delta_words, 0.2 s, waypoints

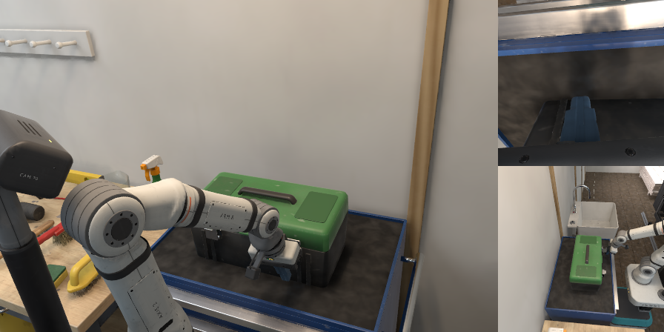R 27 761 843, 23 94 25, -89 10 44, 0. Camera 835, -4 47 88, 100 8 0

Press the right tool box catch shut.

R up 18 tipaway 0 open 1
